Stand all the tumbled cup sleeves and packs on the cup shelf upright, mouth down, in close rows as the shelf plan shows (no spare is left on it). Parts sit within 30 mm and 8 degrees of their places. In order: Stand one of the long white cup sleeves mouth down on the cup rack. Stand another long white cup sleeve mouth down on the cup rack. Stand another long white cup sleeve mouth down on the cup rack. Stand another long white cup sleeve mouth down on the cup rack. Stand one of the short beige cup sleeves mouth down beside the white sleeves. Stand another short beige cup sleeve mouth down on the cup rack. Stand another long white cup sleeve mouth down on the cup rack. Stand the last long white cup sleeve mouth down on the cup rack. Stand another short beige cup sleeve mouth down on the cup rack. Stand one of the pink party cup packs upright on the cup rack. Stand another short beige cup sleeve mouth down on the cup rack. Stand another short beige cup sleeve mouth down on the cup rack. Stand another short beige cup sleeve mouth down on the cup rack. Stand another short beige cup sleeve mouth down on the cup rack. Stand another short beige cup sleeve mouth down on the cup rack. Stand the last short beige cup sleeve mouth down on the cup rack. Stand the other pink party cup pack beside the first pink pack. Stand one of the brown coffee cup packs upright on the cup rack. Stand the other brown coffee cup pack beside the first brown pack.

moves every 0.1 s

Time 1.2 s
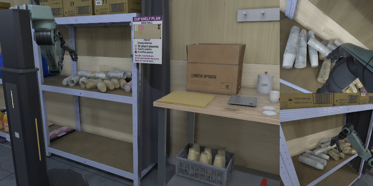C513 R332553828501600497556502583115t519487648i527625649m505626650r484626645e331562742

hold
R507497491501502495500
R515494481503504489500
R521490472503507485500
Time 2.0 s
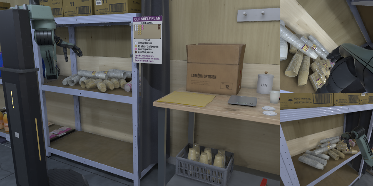C513 R353544805538593497568475569115t519487648i527625649m505626650r484626645e327571733

R537483454496515484500
R537483455495516486500
R537482455494517489500
R537482454494518490500
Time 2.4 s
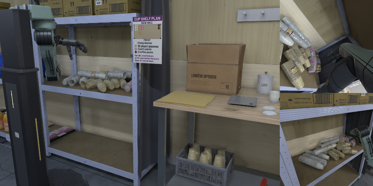C513 R370536784551584481577465554115t519487648i527625649m505626650r484626645e329574731

R538483454494519491500
R538483453494519493500
R537482453494520494500
R537482454494521494500
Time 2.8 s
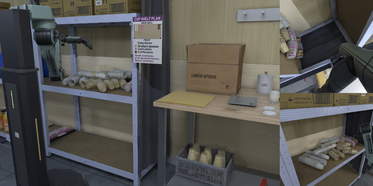C513 R387529763551576460586460533115t519487648i527625649m505626650r484626645e336574732

R538484455494521494500
R537485455494520494500
R536485455494520494500
R532486460494518495500
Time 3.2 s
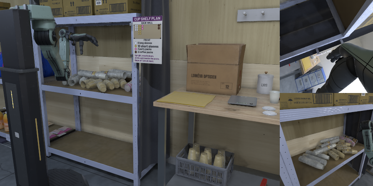C513 R404522742541569440589455509115t519487648i527625649m505626650r484626645e348574733

R528488466495516495500
R523491472495513496500
R518493479496510497500
R509495488498505498500
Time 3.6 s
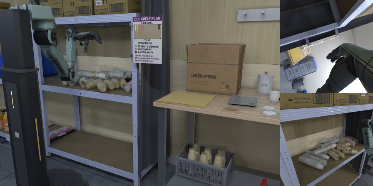C513 R413518731533564430587451496115t519487648i527625649m505626650r484626645e358574732

hold
hold
R500500500
hold
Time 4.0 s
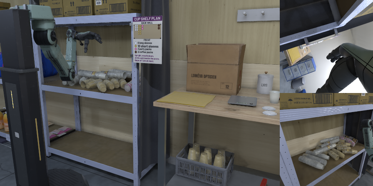C513 R413518731533563430587451497115t519487648i527625649m505626650r484626645e358574732

hold
R501500500
hold
hold
hold
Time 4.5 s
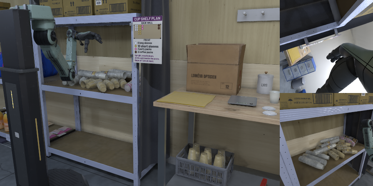C513 R413518731533563430587451497115t519487648i527625649m505626650r484626645e358574732

B500500504
B501500510
R500500500 B502500517
B503500524
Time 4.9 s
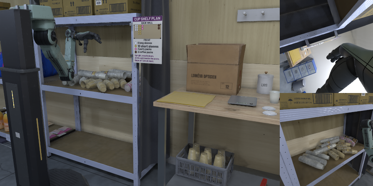C513 R411518734536563431587451500115t519487648i527625649m505626650r484626645e356574733

B504500531
R499500500 B504500537
B504500542
R499500500 B505500548
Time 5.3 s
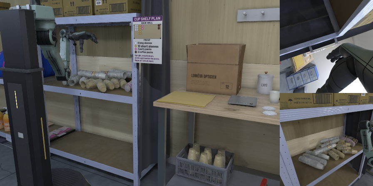C513 R401518744544563436586451510115t519487648i527625649m505626650r484626645e347574736

B506500553
R500500501 B507500556
B507500560
B507500563
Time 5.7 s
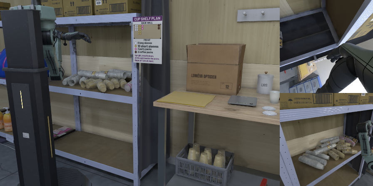C513 R384518757555563445583451526115t519487648i527625649m505626650r484626645e333574739

B507500565
B507500566
B508501567
R500500500 B508501567
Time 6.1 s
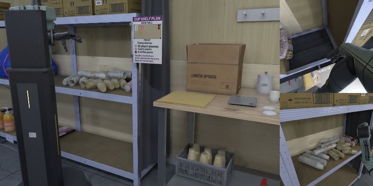C513 R361518767565563457576451542115t519487648i527625649m505626650r484626645e316574740

B507500566
B507500564
B507500562
B507500559
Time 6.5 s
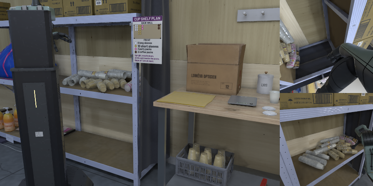C513 R339518773572563471566451556115t519487648i527625649m505626650r484626645e299574737

B506500555
B506500551
B506500546
B505500540
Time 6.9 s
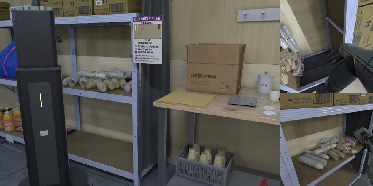C513 R323518774575563481558451565115t519487648i527625649m505626650r484626645e287574732

B504500534
R501500500 B503500528
B502500521
B502500515
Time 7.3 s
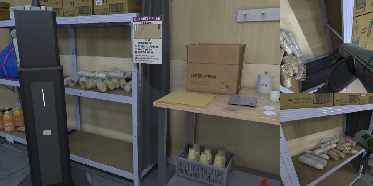C513 R312518774577563488551451570115t519487648i527625649m505626650r484626645e280574729

R501500500 B501500508
B503500499
R501500500 B510500488
B521500477
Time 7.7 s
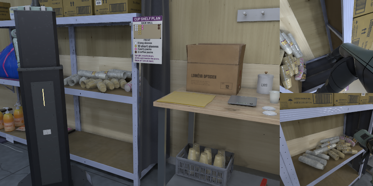C513 R313518776576563487553450569115t519487648i527625649m505626650r484626645e280575731

B531499468
R500502505 B540499459
B547498452
R501500501500501500500 B552498445
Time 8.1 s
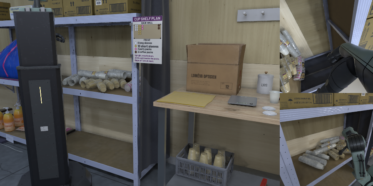C513 R323518797574563477562450561115t519487648i527625649m505626650r484626645e284575754

B556497442
B557497440
B555497443
B552497446
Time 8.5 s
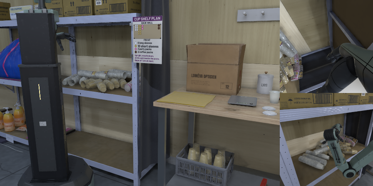C513 R341518822568563463572451549115t519487648i527625649m505626650r484626645e295574786

B546498452
B539498460
B530499469
B520499480
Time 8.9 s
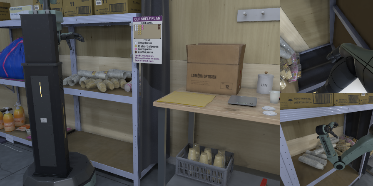C513 R355518836563563455577451540115t519487648i527625649m505626650r484626645e306574807

B509500491
R498498497
hold
R500500499500499500500
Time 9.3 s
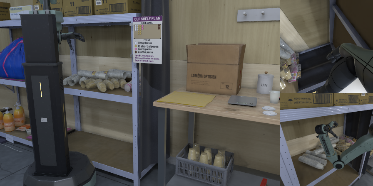C513 R356518836563563455577450540115t519487648i527625649m505626650r484626645e307574810

R501501501
hold
hold
hold
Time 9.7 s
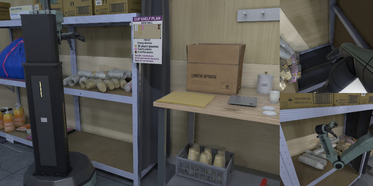C513 R356518836563563455577451540115t519487648i527625649m505626650r484626645e307574810

R505508506502494502500t500502501i500497501m500497500r500497500
R512518514505488505500t500506501i500494501m500494500r500494500
R517525519507484507500t500509501i500491501m500491500r500491500
R520530522508482508500t500510501i500490500m500489500r500490500
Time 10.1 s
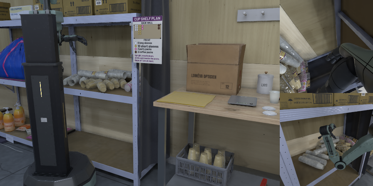C513 R361527844565571473572453551104t520495649i527617650m505618650r484619645e311578807

R521532523508482509500t500511500i500490499m500489500r500489500
R520531524507482510500t500509501i500497500m500498500r500495500
R519530524507484511500t500499500i500501500m500499500r500499500
R518530523507485512500t500499500i500499500m500498500r500499500
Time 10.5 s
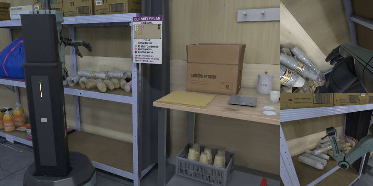C513 R369541855557582495565459564092t520502649i527612650m505613650r484612645e323585799

R518529522506486513500t500501500i500498500m500499500r500498500
R517527521505487514500t500520500i500489501m500495500
R516525519505487514500t500499499i500499500m500498500
R514523514505488515500t500497499m500499500
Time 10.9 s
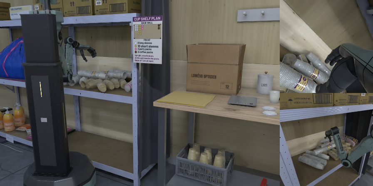C513 R375553864538592510559468574079t520509649i527606651m505609650r484610645e335589794

R512521510506488515500t500491499
R511519507507488515500
R509519504508488515500
R508519500510488515500
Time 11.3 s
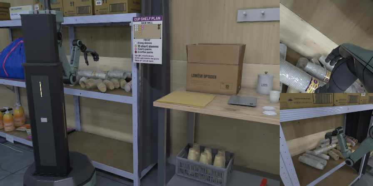C513 R379561867513596524552473581087t520504649i527609650m505609650r484610645e345592786

R506518497511488514500m500499500
R504517495512490512500
R503517495511492511500
R501519499509494509500
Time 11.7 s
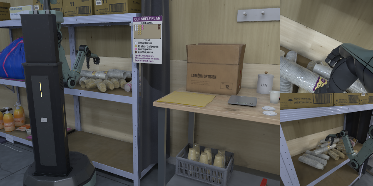C513 R380568865492592539545469584086t520503649i527609650m505609650r484610645e347597771

R500520502506497505500
R500513502503499502500
hold
hold
hold
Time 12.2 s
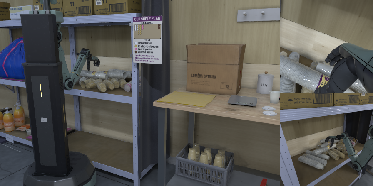C513 R379573866488590542544467583086t520503649i527609650m505608650r484610645e345599764

hold
hold
R499500501
R498499501
R499499500
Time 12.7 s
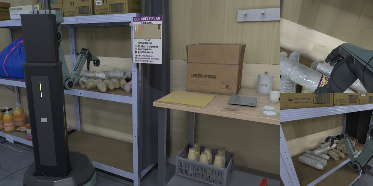C513 R379572866488590542544467583086t520503649i527609650m505608650r484610645e344599764

hold
hold
R499511505
R497522509500501499500
R497527512
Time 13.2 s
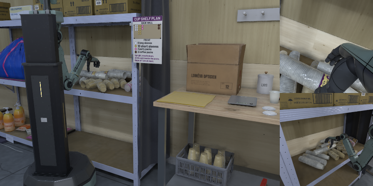C513 R379577868489590542544467583086t520503649i527609650m505608650r484610645e343600762

R497528512500501499500
R499525511
R500522509
R500517507
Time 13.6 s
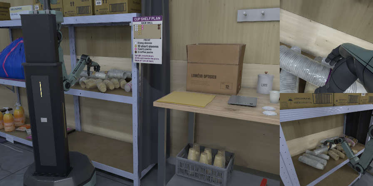C513 R378588873490590542545466583086t520503649i527609650m505608650r484610645e340600759

R499513505
R500507502
R500502500
hold
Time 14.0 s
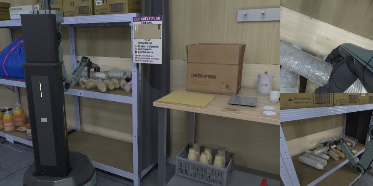C513 R378592875490590542545466583086t520503649i527609650m505608650r484610645e339601758

hold
Rt500502500i500499500m500498500r500498500
Rt500506500i500496500m500495500r500495500
hold
Rt500505500i500495500m500495500r500495500
Rt500505500i500495500m500495500r500495500
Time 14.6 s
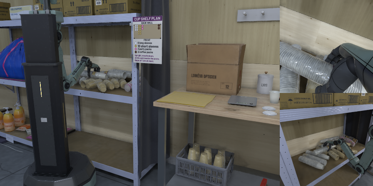C513 R378592875490590542545466583076t520509649i527605650m505604650r484605645e339601758

Rt500505500i500495500m500495500r500495500
Ri500495500m500500499r500495500
Rt500504500i500495500m500501500r500495500
Rt500504500i500495500r500499500
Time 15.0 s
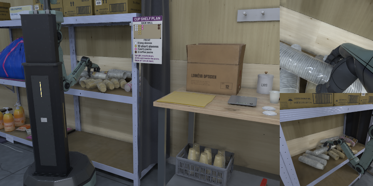C513 R378592875490590542545466583068t520513649i527599650m505602650r484599645e339601758

Rt500506500i500497500m500498500r500499500
Rt501522498i500489499m500493499r500497500
Rt502536493i500481497m500489498r500495500
Rt503540490i500477496m500489498r500494499
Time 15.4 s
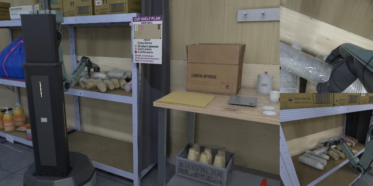C513 R378592874490590542545466583063t520517649i527598650m505599649r484599646e339601758

Rt503541490i500475496m500487498r500493499
Ri499475496m500487498
hold
Rr500493500
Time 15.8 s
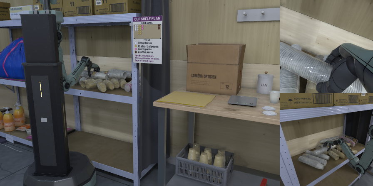C513 R378592875490590542545466583062t520517649i527597650m505598649r484598645e339601758

R500498500
R500489498
R499477498500500499500
R496466503501496496500t501541489r501494499
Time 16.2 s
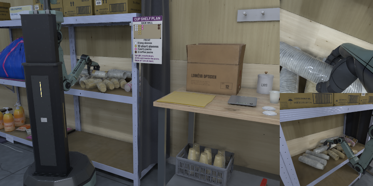C513 R378585874491590542544465583061t521517649i526597650m505597649r483597645e340600760

R492461511503492492500
R489468518504490489500
R489479520504490489500
R493489513503494494500
